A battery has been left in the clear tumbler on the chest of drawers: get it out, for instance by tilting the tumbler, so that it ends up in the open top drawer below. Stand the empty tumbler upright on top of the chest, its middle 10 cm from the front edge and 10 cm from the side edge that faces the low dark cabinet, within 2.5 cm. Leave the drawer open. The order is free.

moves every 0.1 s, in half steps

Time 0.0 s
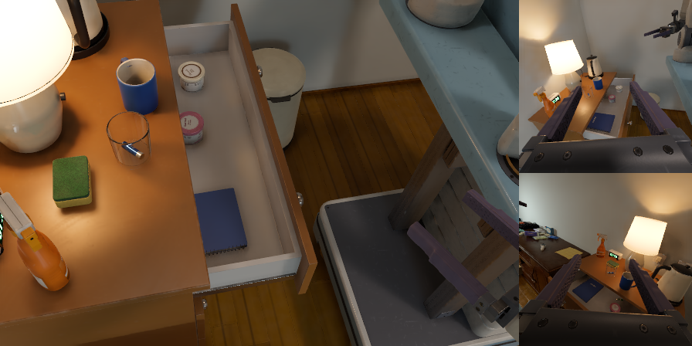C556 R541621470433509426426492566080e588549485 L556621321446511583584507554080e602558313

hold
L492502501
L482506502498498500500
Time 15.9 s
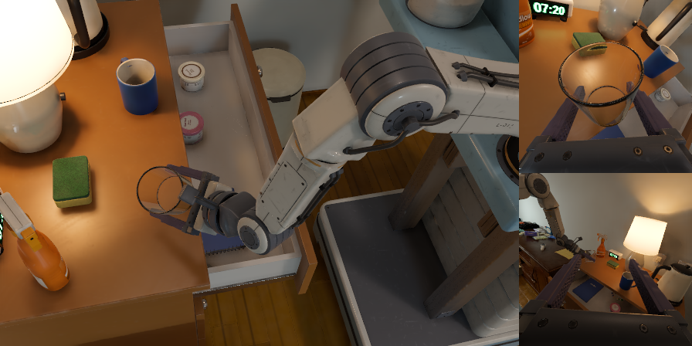C556 R541621470433509426426492566080e588549485 L465696369430550551530455584073e538596343

L449526437456498525500
L451534441456500523500
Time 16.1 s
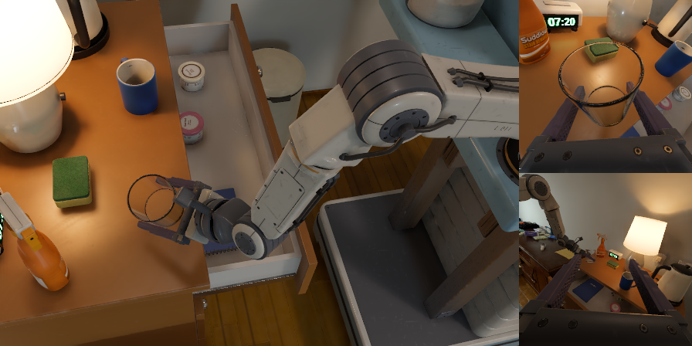C556 R541621470433509426426492566080e588549485 L461698364426551545532468589073e537599342

L458542448456502521500
L465548455458504519500
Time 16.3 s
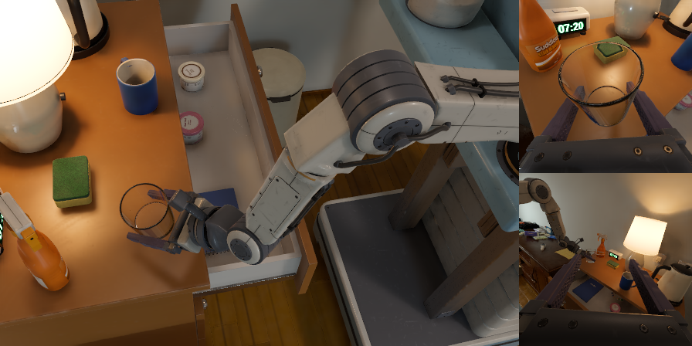C556 R541621470433509426426492566080e588549485 L457701359423551539534481592073e536602342

L477550468465506514500
L486546479475504511500
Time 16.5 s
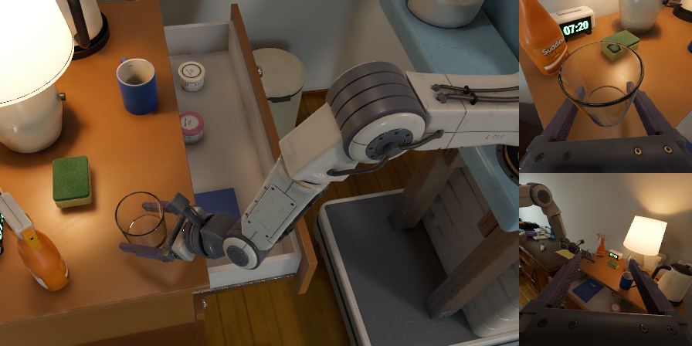C556 R541621470433509426426492566080e588549485 L454705356422552534536493593073e535606342

L493536489
L498524496
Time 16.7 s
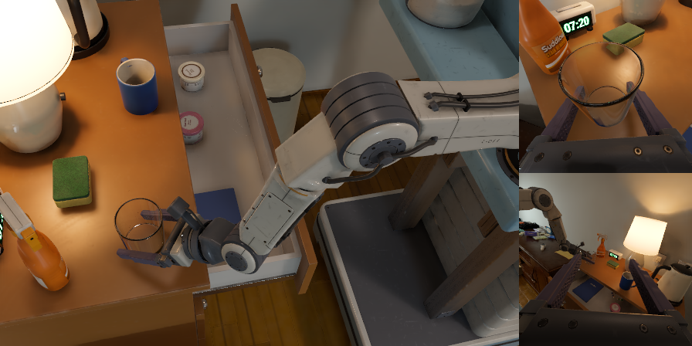C556 R541621470433509426426492566080e588549485 L454709355421552532537499593073e534610342

hold
L500504500
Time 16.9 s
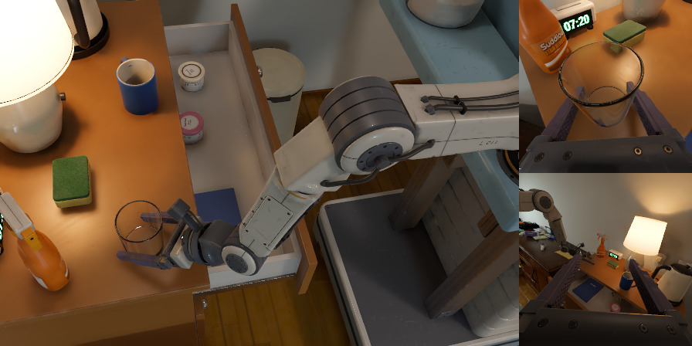C556 R541621470433509426426492566080e588549485 L453710355420551532537500593073e534611342

hold
hold
L500500500500500500500
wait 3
L500498500
hold
hold
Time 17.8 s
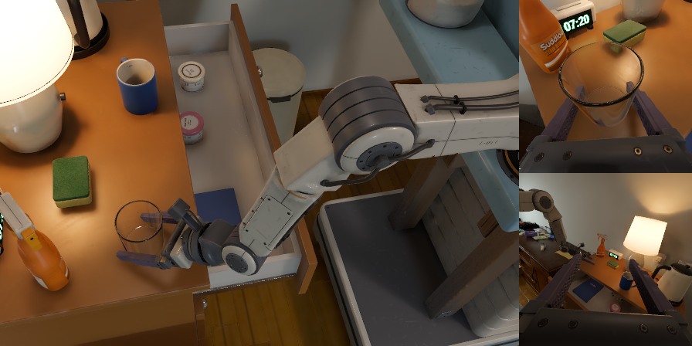C556 R541621470433509426426492566080e588549485 L453710355420551532537500593073e534611342

hold
L500498500500500500514
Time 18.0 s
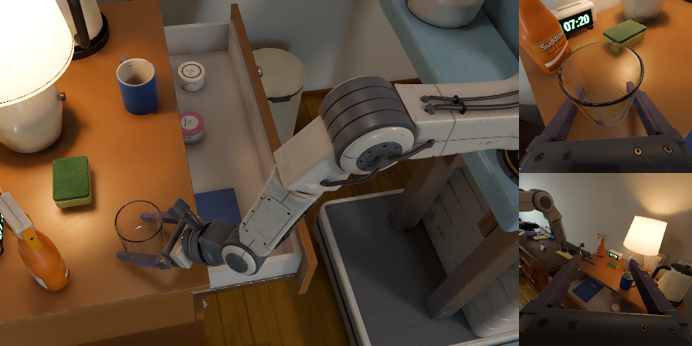C556 R541621470433509426426492566080e588549485 L453710355420551532537500593073e534611342

L500500500
hold
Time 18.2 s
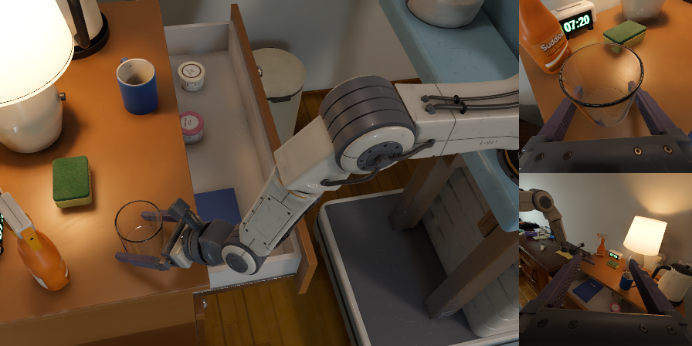C556 R541621470433509426426492566080e588549485 L453710355420551532537500593080e534611342

L506500497
L515494494
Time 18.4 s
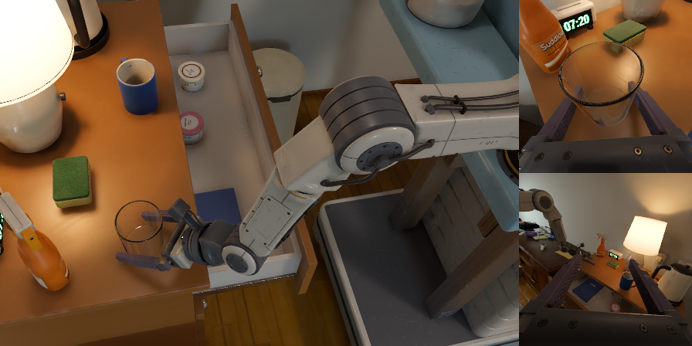C556 R541621470433509426426492566080e588549485 L454710355420551532537500593080e534611342

L533482486502500498500
L554468478
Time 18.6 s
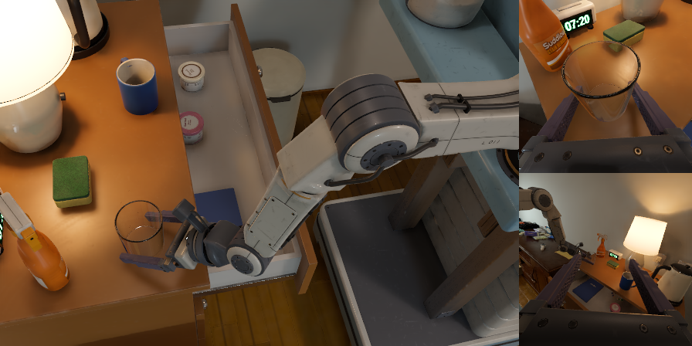C556 R541621470433509426426492566080e588549485 L456709354420552532537500593080e535609341

L573450470
L589432464500502500500
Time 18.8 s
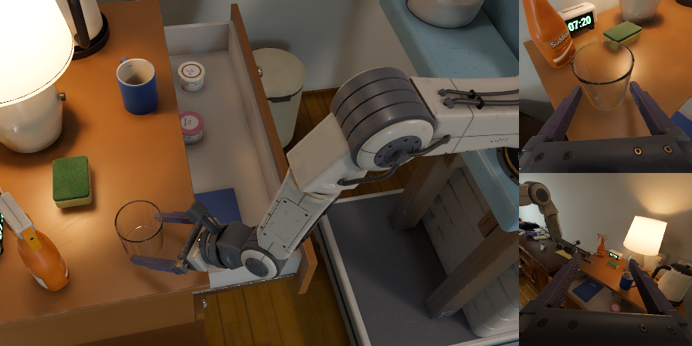C556 R541621470433509426426492566080e588549485 L461706352421552532537499593080e536604339

L591420464
L587412467
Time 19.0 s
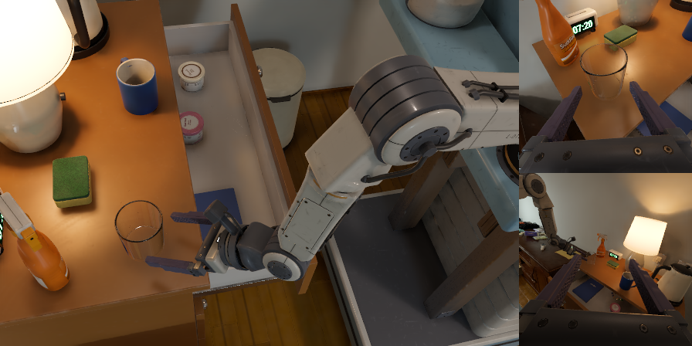C556 R541621470433509426426492566080e588549485 L470698348421552532537500593080e540597335

L569418472
L548434481500500500500
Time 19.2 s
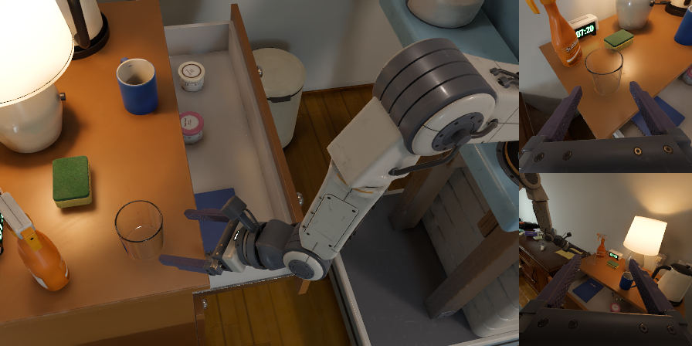C556 R541621470433509426426492566080e588549485 L476691346421552532538500593080e544589333

L529458489
L514478497
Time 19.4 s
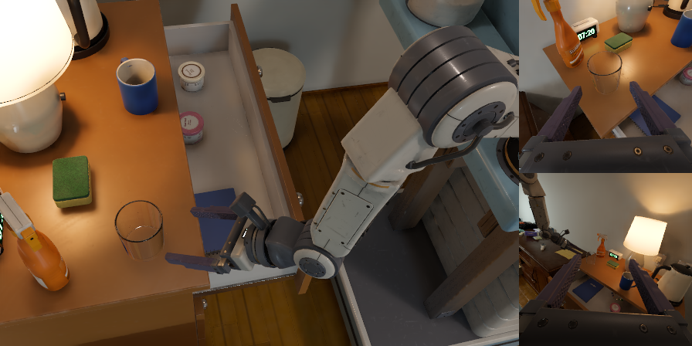C556 R541621470433509426426492566080e588549485 L478688345421552532537500593080e547585332

hold
hold
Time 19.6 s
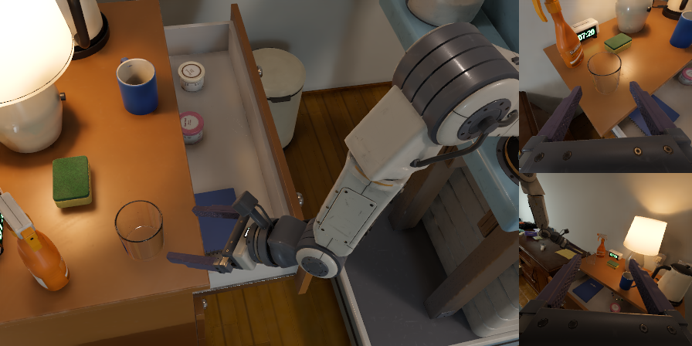C556 R541621470433509426426492566080e588549485 L478687345421552532538500593080e547583332

hold
hold
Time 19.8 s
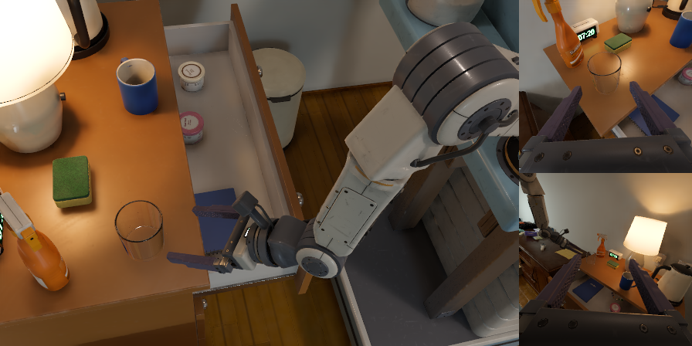C556 R541621470433509426426492566080e588549485 L478687345421552532538500593080e547583332

hold
hold
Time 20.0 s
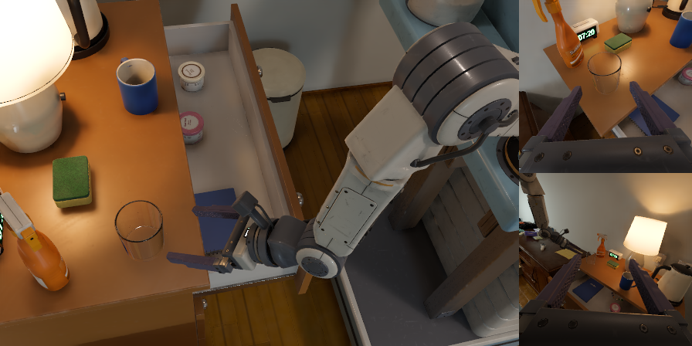C556 R541621470433509426426492566080e588549485 L478687345421552532538500593080e547583332

hold
hold
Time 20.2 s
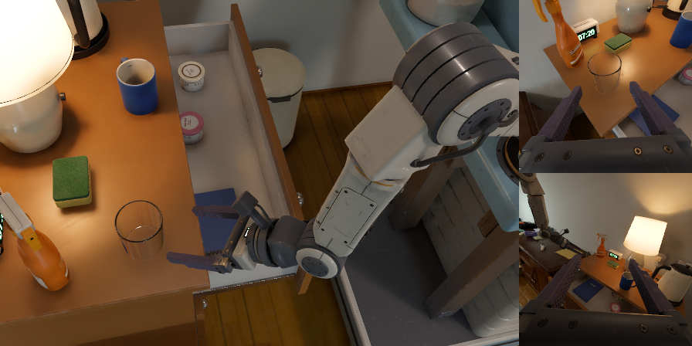C556 R541621470433509426426492566080e588549485 L478687345421552532538500593080e547583332

done
